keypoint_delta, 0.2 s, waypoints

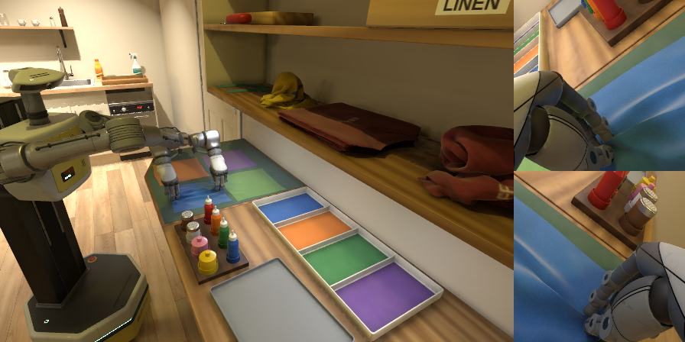R -352 675 1048, -1 100 0, 47 1 -88, 0, tips 18 45 135, 25 59 135, 6 55 136, -11 45 61. L -170 678 1137, 0 100 -1, -46 1 89, 0, tips 18 -45 133, 26 -61 135, 7 -59 134, -11 -46 60. Base. Camera 699, 1 46 89, 100 -2 0

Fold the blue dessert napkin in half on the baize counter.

R500493500t502519493i498493497m500489495r500502499 L499493499t501488496i499508497m500507497r500500500 B500500500
